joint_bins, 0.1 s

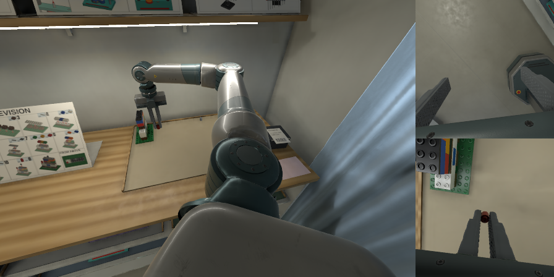R joints 97 80 -95 96 -88 92 -109, 508 -597 119, -1 1 -100, -83 -56 0, 14. L joints 142 63 -111 91 114 -115 29, 495 489 424, 0 0 -100, 0 -100 0, 128. Torso joints 625. Base. Head -72 41. Camera 79 -81 578, 22 -72 -66, -95 -30 0

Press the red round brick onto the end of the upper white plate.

126 120 129 117 128 127 126 0 128 128 128 128 128 128 128 255 128 128 128 128 128 128
